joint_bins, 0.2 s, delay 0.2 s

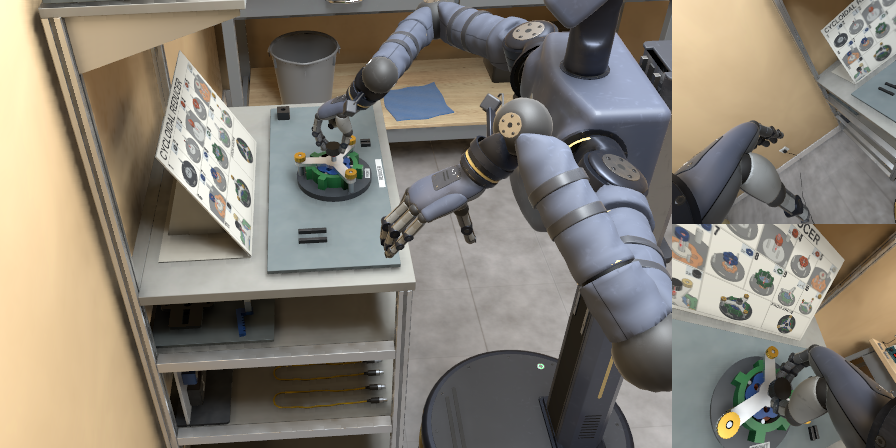R joints 70 63 -76 130 43 -95 92, 470 -276 108, -1 -1 -100, 88 -48 0, 26, tips 15 27 124, 24 68 125, 7 69 125, -10 43 56, -22 42 51. L joints 111 85 -62 139 98 -99 54, 340 301 335, 0 0 -100, -100 0 0, 96, tips 15 12 123, 21 -106 124, 4 -106 125, -13 -107 122, -28 -104 102. Torso joints 696. Base. Camera 481 1111 1053, -1 -76 -65, -100 3 -2

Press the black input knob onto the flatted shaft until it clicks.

127 128 127 128 127 128 128 28 128 128 128 128 128 128 128 128 128 128 128 128 128 128 128 128 128 128 128 128 128 128 255 128 128 128 128 128 128 128 128 128 128 128 128 128 128 128 128 128 128 128
